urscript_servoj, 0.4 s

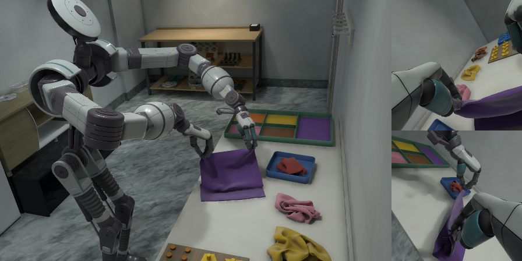R joints 106 45 -112 125 39 -61 81, 601 -66 179, 1 0 -100, 96 28 1, 0, tips 20 55 151, 30 70 155, 6 65 152. L joints 98 39 -105 85 -49 14 129, 813 23 180, 21 -34 -92, -46 79 -40, 0, tips 23 -55 152, 29 -67 152, 5 -66 155. Torso joints 532. Base. Camera 917 -1452 1024, -21 87 -45, 98 20 -7
servoj([1.8572, 0.7911, -1.9531, 2.1788, 0.6890, -1.0629, 1.4140]) # right
rq_move(255) # right
set_thumb([0.020, 0.055, 0.151]) # right
set_index([0.030, 0.070, 0.155]) # right
set_middle([0.006, 0.065, 0.152]) # right
servoj([1.7126, 0.6728, -1.8338, 1.4813, -0.8560, 0.2517, 2.2590]) # left
rq_move(255) # left
set_thumb([0.023, -0.055, 0.152]) # left
set_index([0.029, -0.067, 0.152]) # left
set_middle([0.005, -0.066, 0.155]) # left
set_torso([0.532])
set_base([0.000, 0.000, 0.0000])

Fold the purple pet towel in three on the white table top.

servoj([2.0346, 0.8722, -1.9659, 2.1758, 0.9554, -0.9055, 1.0786]) # right
set_thumb([0.022, 0.062, 0.148]) # right
set_index([0.029, 0.059, 0.151]) # right
set_middle([0.006, 0.064, 0.152]) # right
servoj([1.8977, 0.7468, -2.0269, 1.6881, -0.7942, -0.1252, 2.3807]) # left
set_thumb([0.023, -0.065, 0.148]) # left
set_index([0.029, -0.064, 0.151]) # left
set_middle([0.006, -0.058, 0.152]) # left
set_torso([0.531])
set_base([0.000, 0.000, 0.0001])
